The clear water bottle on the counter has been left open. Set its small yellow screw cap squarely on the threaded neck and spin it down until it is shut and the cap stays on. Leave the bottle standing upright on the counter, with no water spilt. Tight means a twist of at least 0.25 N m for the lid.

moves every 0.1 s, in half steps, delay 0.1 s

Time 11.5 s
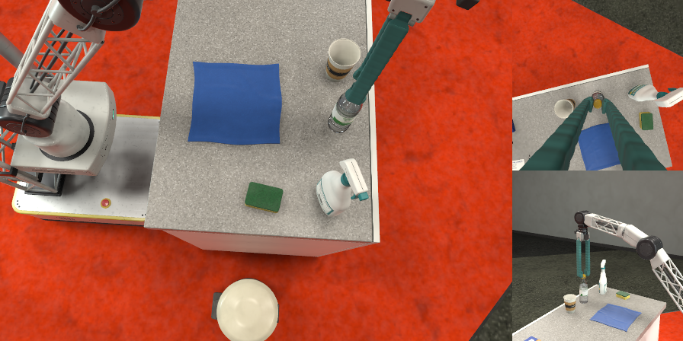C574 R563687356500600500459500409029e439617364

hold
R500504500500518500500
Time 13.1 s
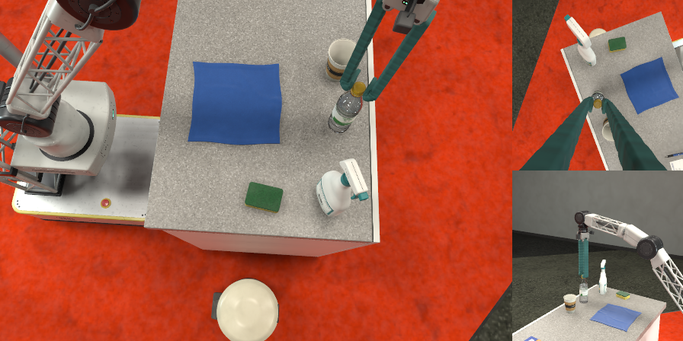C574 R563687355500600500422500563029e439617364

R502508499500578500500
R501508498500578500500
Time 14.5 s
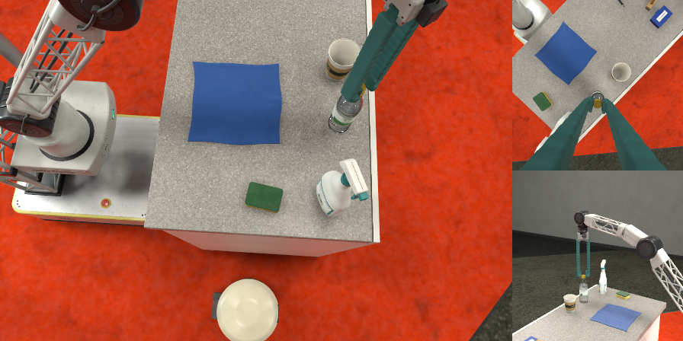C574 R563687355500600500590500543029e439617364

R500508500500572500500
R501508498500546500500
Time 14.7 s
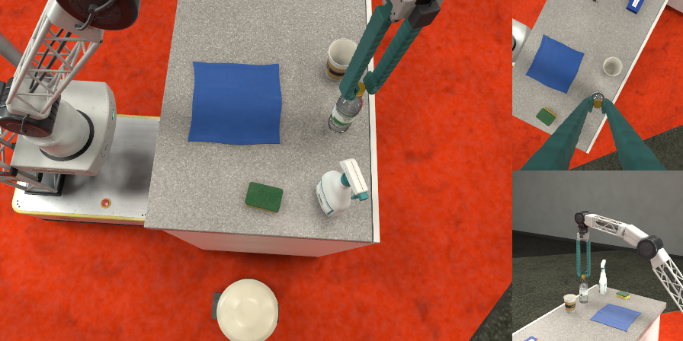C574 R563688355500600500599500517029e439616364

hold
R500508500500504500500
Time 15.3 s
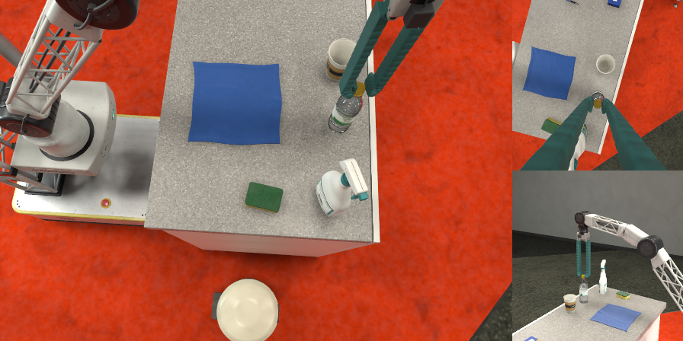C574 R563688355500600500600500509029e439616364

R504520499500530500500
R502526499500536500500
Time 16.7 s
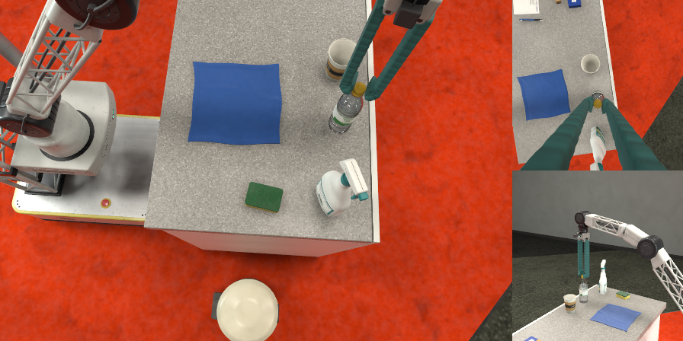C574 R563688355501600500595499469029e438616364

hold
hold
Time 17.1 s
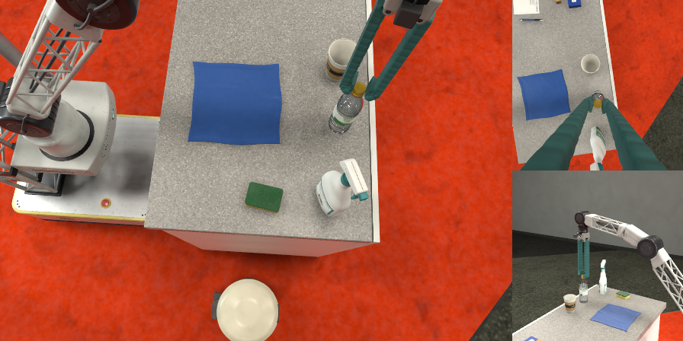C574 R563688355501600500595499469029e438616364

hold
hold
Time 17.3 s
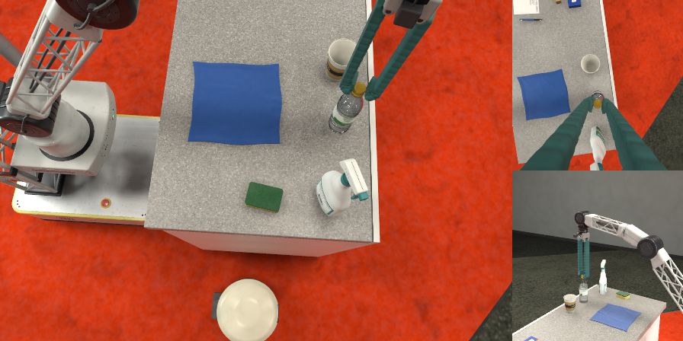C574 R563688355501600500595499469029e438616364

hold
hold
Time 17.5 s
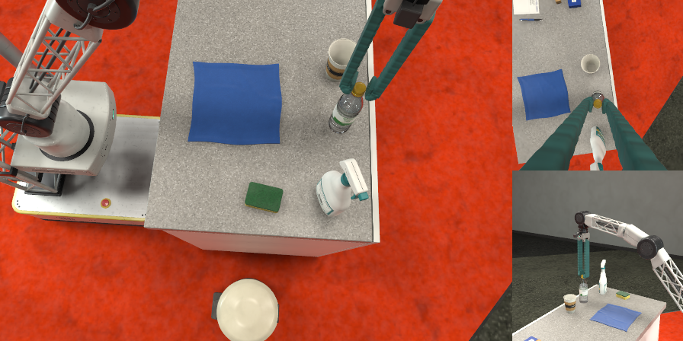C574 R563687355501600500595499469037e438616364

hold
hold
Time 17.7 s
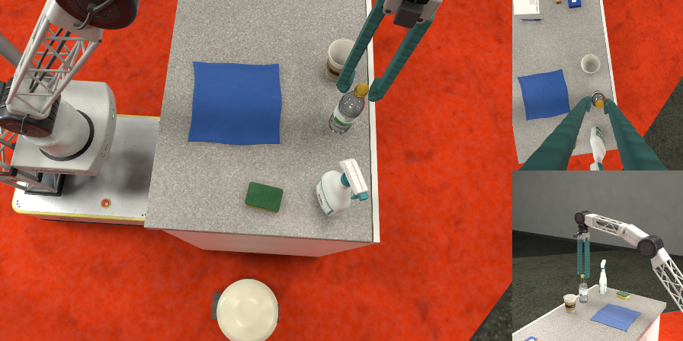C574 R563687355501600500595499469050e438616364

hold
R500498500500500500530
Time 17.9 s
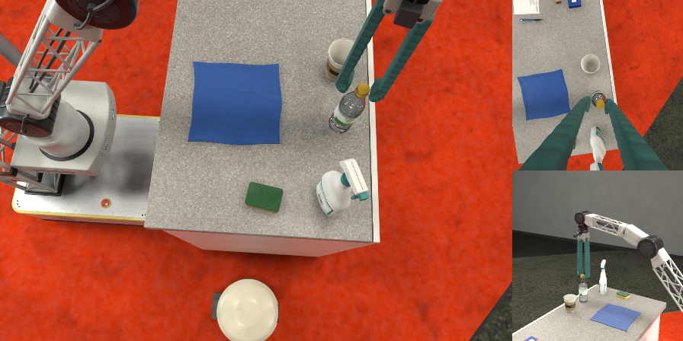C574 R563687355501600500595499469050e438616364

R500484500
R500466500
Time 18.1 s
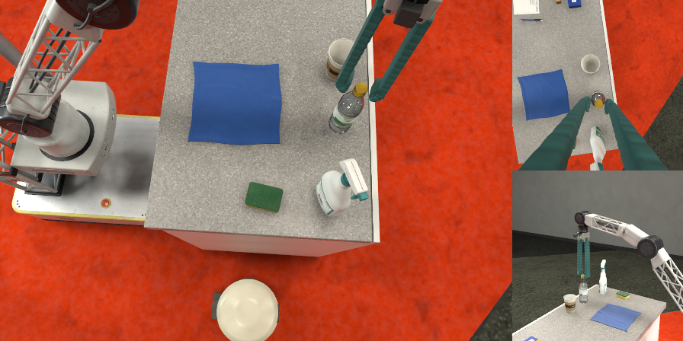C574 R563686355501600500595499469050e439616364

R496448501
R489436501
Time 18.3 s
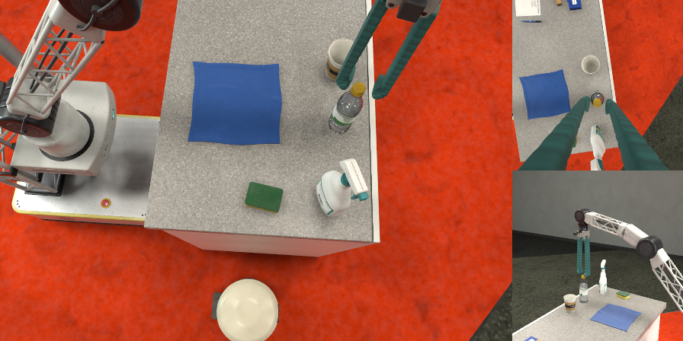C574 R563681356501600500595499469062e440618364

R473430501
R454436502
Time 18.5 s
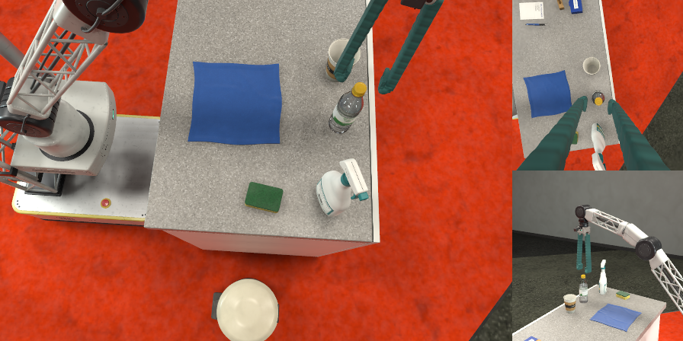C574 R560673356502600500595498469080e440618364

R437454504
R428476506
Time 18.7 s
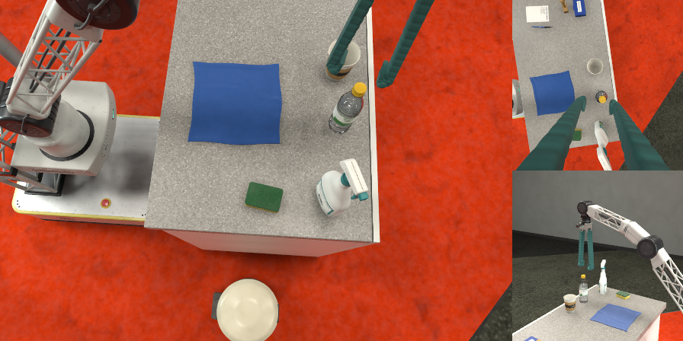C574 R554668356501600500595499469080e434613364

R428492506
R432498507
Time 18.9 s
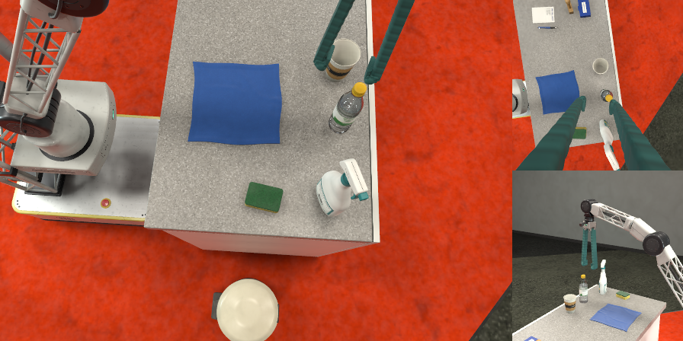C574 R546667357501600500595499469080e424606365

R447498504
R464498503
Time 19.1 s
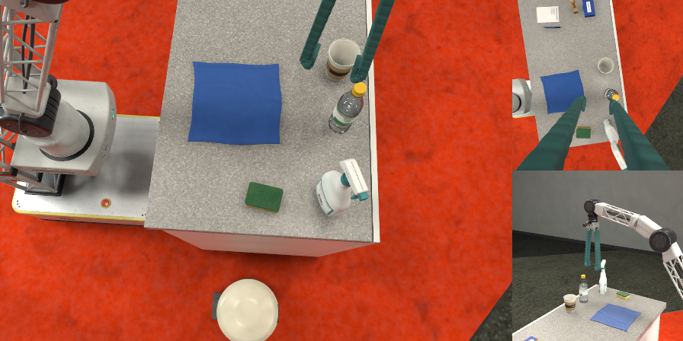C574 R540667357501600500595499469080e417601366

R481500501
hold
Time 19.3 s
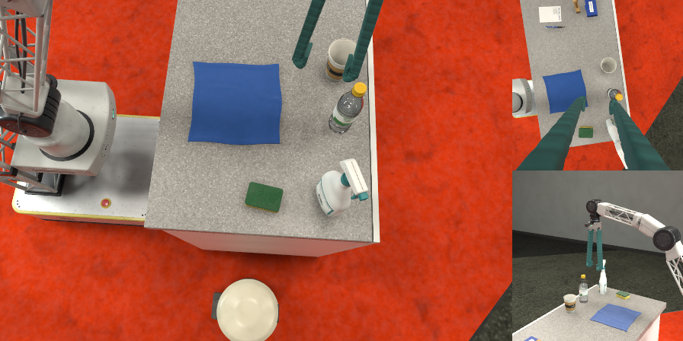C574 R538667357501600500595499469080e414599366

hold
hold
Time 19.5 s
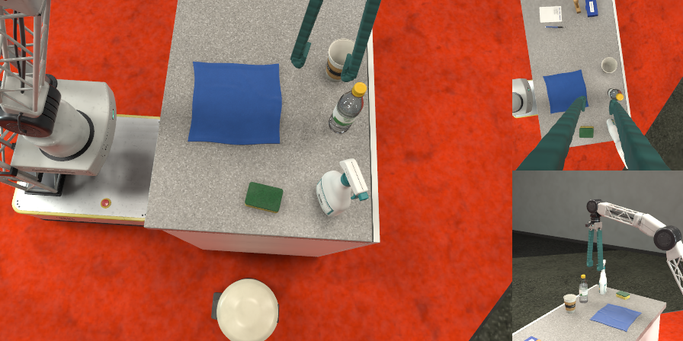C574 R538667357501600500595499469080e414599366

hold
hold
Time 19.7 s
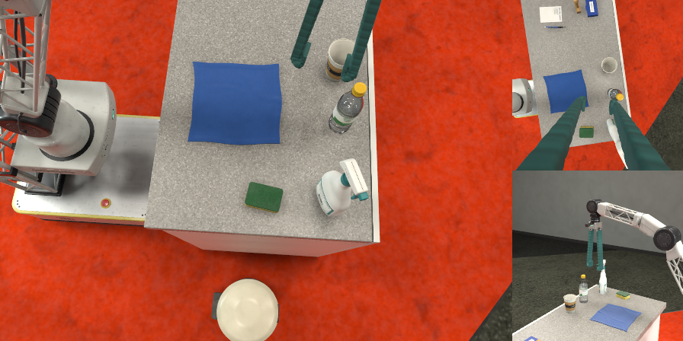C574 R538667357501600500595499469080e414599366

hold
hold
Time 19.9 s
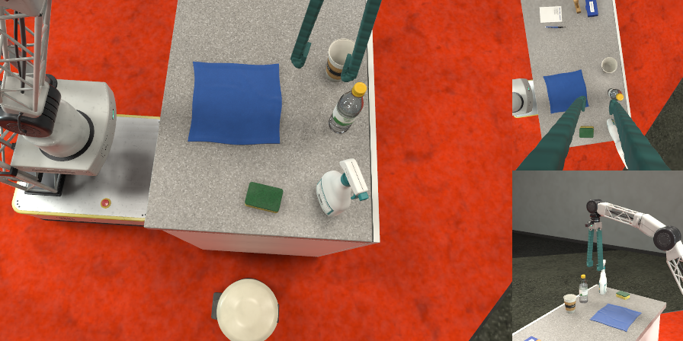C574 R538667357501600500595499469080e414599366

hold
hold
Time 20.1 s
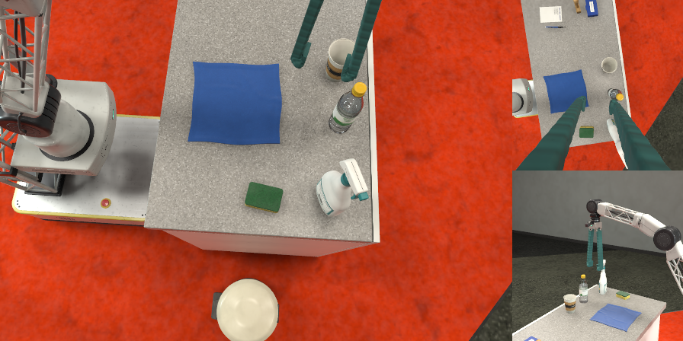C574 R538667357501600500595499469080e414599366

hold
hold
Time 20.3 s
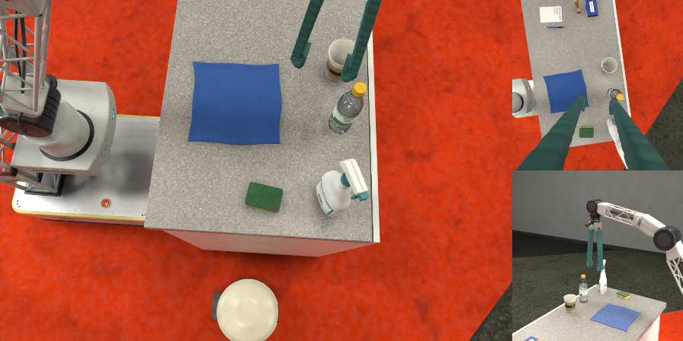C574 R538667357501600500595499469080e414599366

done
